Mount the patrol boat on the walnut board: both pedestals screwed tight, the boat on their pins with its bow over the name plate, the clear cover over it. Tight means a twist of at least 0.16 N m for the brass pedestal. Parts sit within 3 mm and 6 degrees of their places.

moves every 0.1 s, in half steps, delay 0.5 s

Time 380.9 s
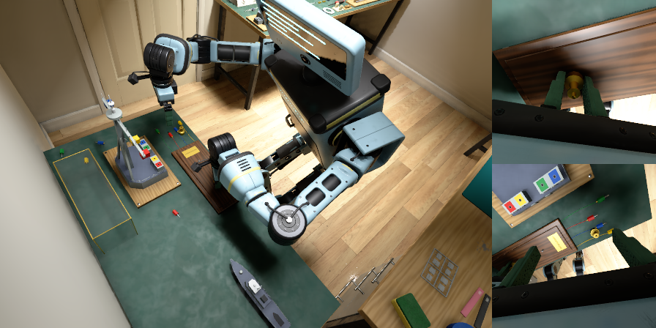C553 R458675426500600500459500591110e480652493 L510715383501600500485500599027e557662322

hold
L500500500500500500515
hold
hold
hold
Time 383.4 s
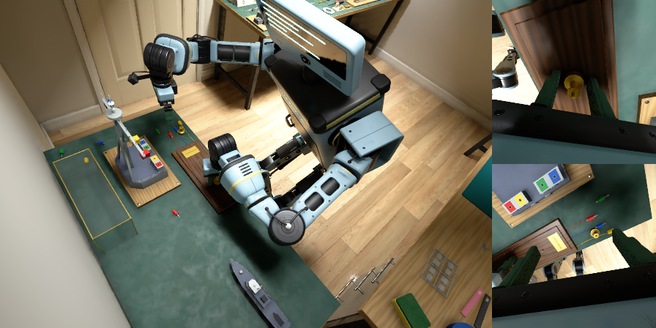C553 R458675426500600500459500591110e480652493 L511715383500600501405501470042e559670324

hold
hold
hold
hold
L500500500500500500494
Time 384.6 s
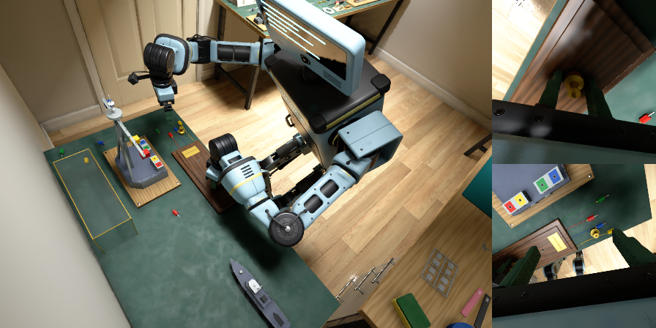C553 R458675426500600500459500591110e480652493 L510715383499600501457501410036e560676325

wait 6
L500500500500518500500
L500500500500548500500
L500500500500570500500
L500500500500578500500
L500500500500578500500
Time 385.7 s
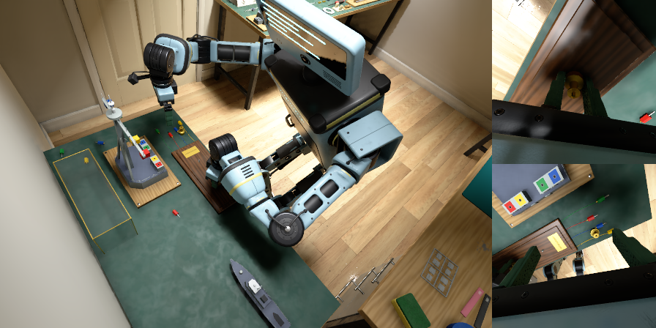C553 R458675426500600500459500591110e480652493 L510715383499600501456501410027e560676325

L500500500500578500500
L500500500500578500500
L500500500500578500500
L500500500500578500500
L500500500500578500500
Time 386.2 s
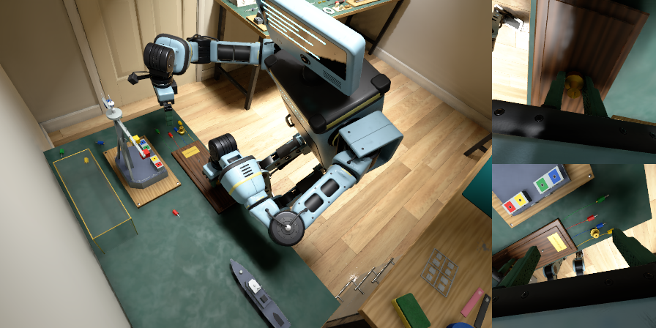C553 R458675426500600500459500591110e480652493 L510715383500600502420501440027e560673324

L500500500500578500500
L500500500500578500500
L500500500500578500500
L500500500500578500500
L500500500500578500500
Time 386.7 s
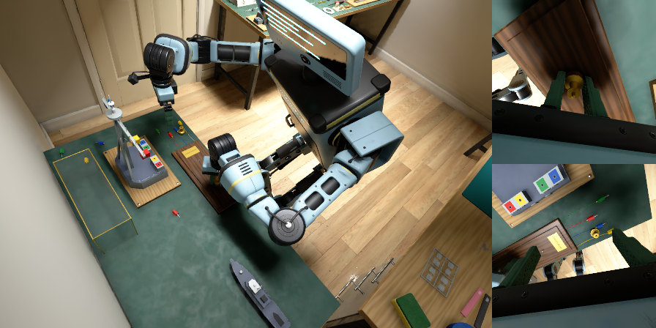C553 R458675426500600500459500591110e480652493 L511715383501600501401501510027e559669323

L500500500500578500500
L500500500500578500500
L500500500500578500500
L500500500500578500500
L500500500500578500500
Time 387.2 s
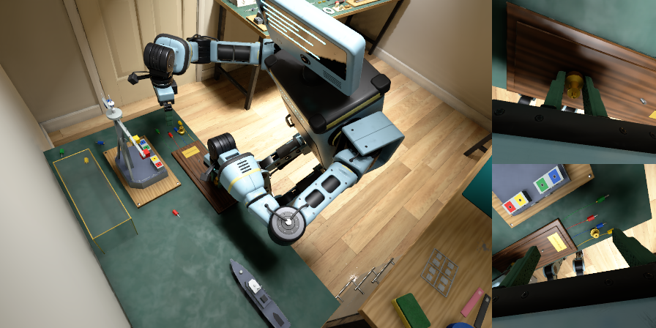C553 R458675426500600500459500591110e480652493 L511715383502600500434501575027e558665323

L500500500502578500500
L500500500502560500500
L500500500500528500500
hold
hold
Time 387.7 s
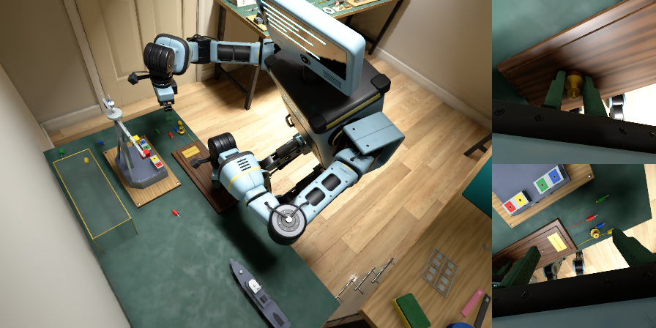C553 R458675426500600500459500591110e480652493 L511715383501600499503501600027e557662322

L500500500500500500515
hold
hold
hold
hold
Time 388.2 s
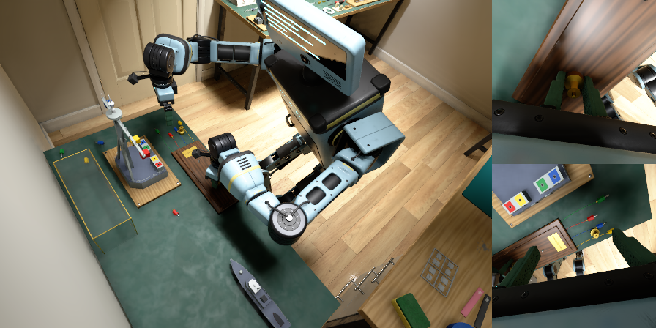C553 R458675426500600500459500591110e480652493 L511715383501600499544501590027e557661322

L500500500500478500500
L500500500500438500500
L500500500500410500500
L500500500500402500500
L500500500500402500500
L500500500500402500500
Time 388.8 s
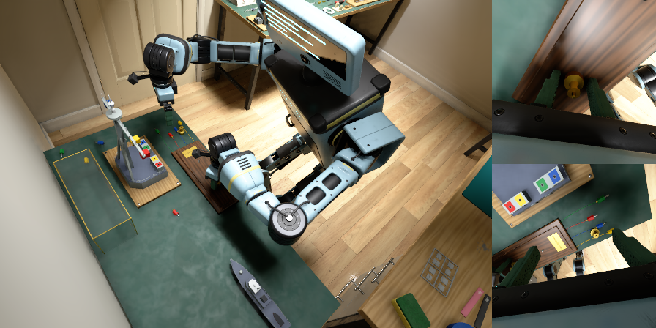C553 R458675426500600500459500591110e480652493 L511715383501600499544501590042e557661322

L500500502500402500500
L500500500500402500500
L500500500500402500500
L500500500500404500500
L500500502500404500500
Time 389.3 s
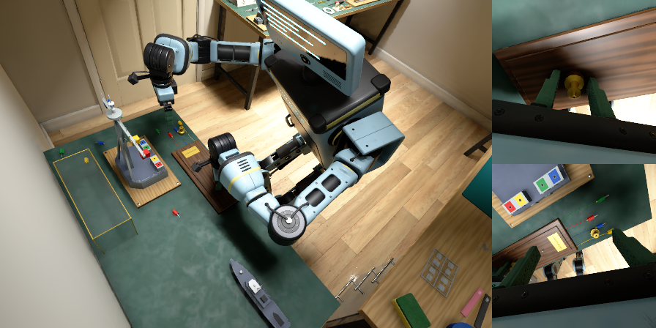C553 R458675426500600500459500591110e480652493 L511715383501600500468501595042e557664322

L500502502500402500500
L500500500500402500500
L500500500500402500500
L500500500500402500500
L500502500500402500500
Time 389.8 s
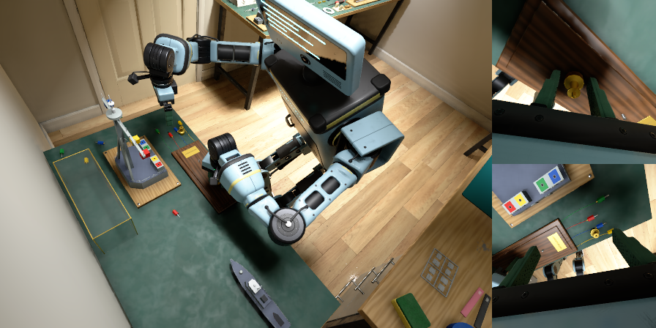C553 R458675426500600500459500591110e480652493 L511715383501600501408501540042e558668323

L500500500500402500500
L500500500500432500500
L500500500500474500500
L500500500
L500500500500500500500
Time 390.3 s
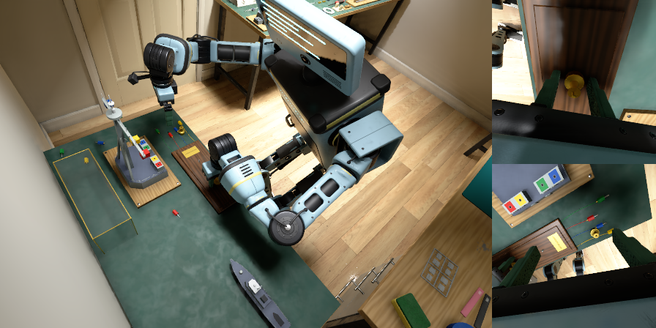C553 R458675426500600500459500591110e480652493 L511715383500600502419501442042e560674324

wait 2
L500500500500500500494
hold
L500500500500500500494
hold
L500500500500500500494
